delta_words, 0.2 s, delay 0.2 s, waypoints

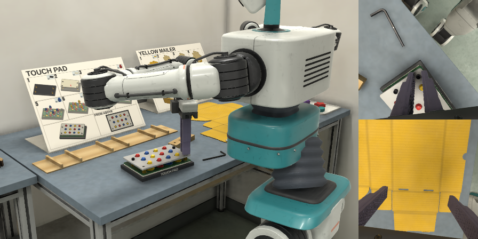R 261 404 1557, 0 100 0, 61 0 -79, 126. L 19 477 1195, 0 100 0, 19 0 -98, 15. Base. Camera 1354, 0 30 95, 100 0 0

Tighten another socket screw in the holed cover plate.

R right 0 tipaway 0 L right 1 down 1 near 1 ccw 15 B500500500
